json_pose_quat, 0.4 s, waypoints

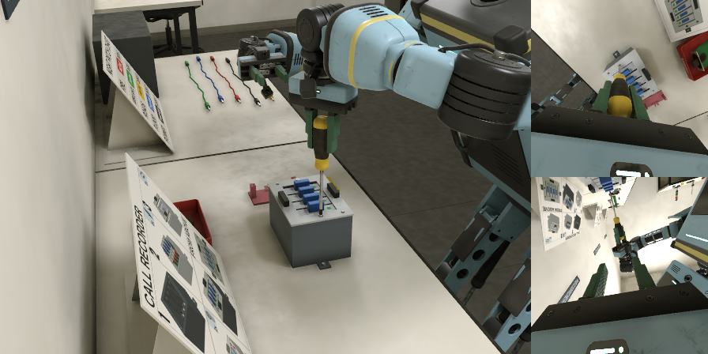R 479 -243 276, -1 100 0, -100 -1 0, 44. L 476 82 259, 0 0 -100, 65 -76 0, 29. Base. Camera 794 965 702, -20 -85 -48, -97 25 -4
{"right": {"position": [0.479, -0.243, 0.276], "rotation": [0.499, -0.501, 0.497, 0.503], "gripper": 0.044}, "left": {"position": [0.476, 0.082, 0.259], "rotation": [0.001, 0.937, 0.349, 0.001], "gripper": 0.029}, "base": [0.000, 0.000, 0.000]}

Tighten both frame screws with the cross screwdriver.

{"right": {"position": [0.479, -0.244, 0.276]}, "left": {"position": [0.476, 0.082, 0.266], "rotation": [0.003, 0.937, 0.349, 0.002], "gripper": 0.000}}
